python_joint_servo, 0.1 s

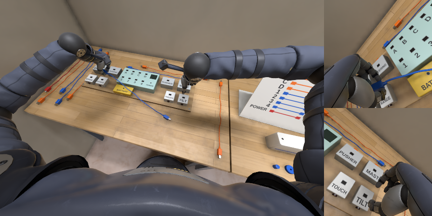R joints 95 31 -99 121 57 -90 103, 479 -72 885, -5 1 -100, 98 -18 -5, 17, tips 15 25 124, 15 69 125, 6 44 74, -10 40 66, -21 39 60. L joints 56 62 -50 109 52 -78 24, 559 339 884, -1 23 -97, -98 19 5, 6, tips 16 -32 122, 16 -62 123, 6 -43 70, -10 -40 62, -21 -39 56. Torso joints 602. Base. Camera 118 6 1298, 51 4 -86, 8 -100 0
right.servo_j([1.656, 0.538, -1.721, 2.112, 0.996, -1.565, 1.792])
right.gripper.move(0.017)
right.move_thumb(0.015, 0.025, 0.124)
right.move_index(0.015, 0.069, 0.125)
right.move_middle(0.006, 0.044, 0.074)
right.move_ring(-0.010, 0.040, 0.066)
right.move_little(-0.021, 0.039, 0.060)
left.servo_j([0.973, 1.080, -0.881, 1.900, 0.902, -1.360, 0.424])
left.gripper.move(0.006)
left.move_thumb(0.016, -0.032, 0.122)
left.move_index(0.016, -0.062, 0.123)
left.move_middle(0.006, -0.043, 0.070)
left.move_ring(-0.010, -0.040, 0.062)
left.move_little(-0.021, -0.039, 0.056)
torso.move(0.602)
base.move(0.000, 0.000, 0.000)

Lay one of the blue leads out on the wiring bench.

right.servo_j([1.653, 0.589, -1.717, 1.966, 1.016, -1.459, 1.624])
right.move_middle(0.006, 0.043, 0.074)
right.move_ring(-0.010, 0.040, 0.065)
right.move_little(-0.021, 0.039, 0.059)
left.servo_j([1.055, 0.923, -0.902, 1.680, 0.902, -1.370, 0.342])
left.gripper.move(0.005)
left.move_thumb(0.016, -0.033, 0.123)
left.move_index(0.016, -0.061, 0.123)
torso.move(0.604)
